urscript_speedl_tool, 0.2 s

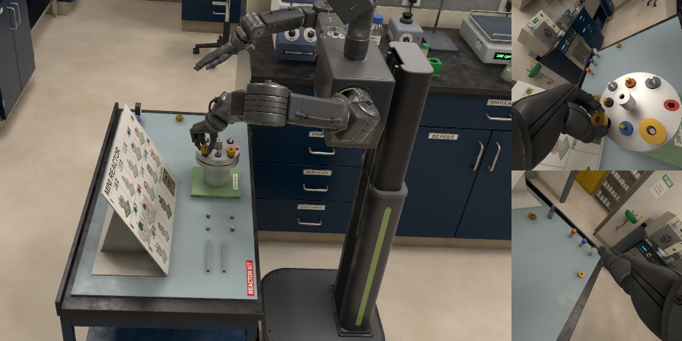R -42 938 1904, 0 100 1, -100 0 -5, 25, tips 46 87 62, 23 120 82, 4 128 87, -15 122 82, -33 103 72. L -65 976 1494, 2 100 -2, 72 -3 -70, 18, tips 12 -24 104, 20 -54 106, 5 -55 105, -8 -34 48, -18 -34 43. Base. Camera 1146, 5 57 82, 100 -8 0

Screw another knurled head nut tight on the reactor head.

speedl(in_tool([-0.002, 0.000, 0.001, 0.00, 0.00, 0.00]), a=5) # right
rq_move(181) # right
set_thumb([0.000, 0.000, 0.000]) # right
set_index([0.000, 0.000, 0.000]) # right
set_middle([0.000, -0.006, 0.000]) # right
set_ring([0.000, 0.000, 0.000]) # right
set_little([0.000, 0.000, 0.000]) # right
speedl(in_tool([-0.002, -0.008, -0.003, 0.01, -0.05, 1.10]), a=5) # left
rq_move(244) # left
set_thumb([-0.004, 0.007, 0.003]) # left
set_index([0.000, 0.000, 0.000]) # left
set_middle([-0.001, 0.008, -0.002]) # left
set_ring([-0.005, -0.004, -0.003]) # left
set_little([0.000, 0.000, 0.000]) # left
set_base([0.000, 0.000, 0.00])
